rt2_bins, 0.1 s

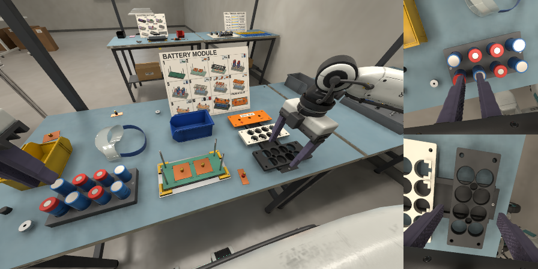R 348 -376 56, 0 0 -100, -100 0 0, 100. L 379 276 148, 2 -3 -100, -9 -100 3, 22. Base. Camera 148 -22 426, 68 -20 -71, -28 -96 0

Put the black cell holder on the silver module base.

0 128 128 128 128 128 128 64 128 133 128 129 129 130 212 128 128 128
